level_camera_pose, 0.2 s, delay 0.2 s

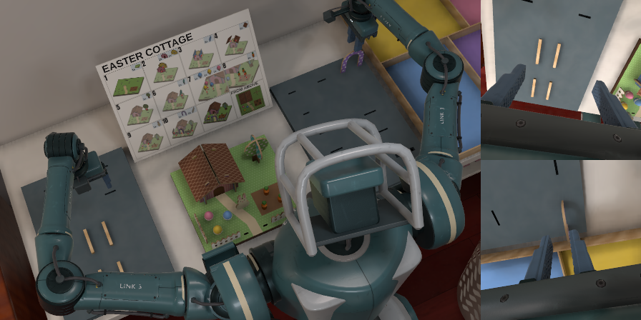R 251 1462 1138, 0 100 -1, -44 0 90, 24. L -413 1397 675, 0 100 0, 91 0 41, 90. Base. Camera 1614, -4 88 47, 100 4 0
R563866535500600499456500590024 L397849419500600500591500541090 B500500500

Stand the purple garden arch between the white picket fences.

R564871538500600500458500591024
